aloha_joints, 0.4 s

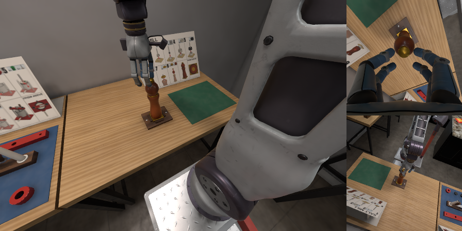R joints -8 2 115 0 64 -141, 704 56 236, 0 0 -100, -86 51 0, 39, tips 19 -27 147, 18 28 147, -18 28 147, -18 -28 147. Torso joints 355. Camera 299 153 483, 57 -31 -76, -48 -88 0
[-0.139, 0.028, 2.001, -0.004, 1.111, -2.467, 0.31, 0.019, -0.027, 0.147, 0.018, 0.028, 0.147, -0.018, 0.028, 0.147, -0.018, -0.028, 0.147, 0.355]

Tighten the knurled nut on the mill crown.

[-0.144, 0.022, 2.007, -0.004, 1.112, -2.658, 0.31, 0.019, -0.027, 0.147, 0.018, 0.027, 0.147, -0.018, 0.027, 0.147, -0.018, -0.027, 0.147, 0.355]
